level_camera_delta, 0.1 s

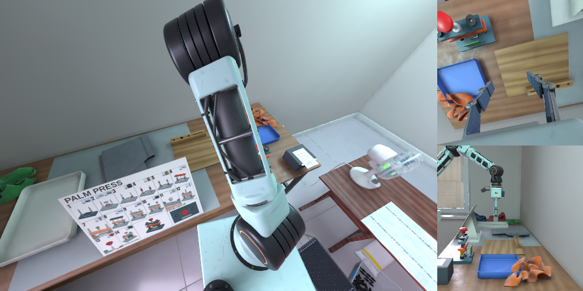R 19 514 563, 0 100 0, -92 0 -39, 88. Base. Camera 736, 0 78 63, 100 0 0

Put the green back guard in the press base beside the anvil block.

done
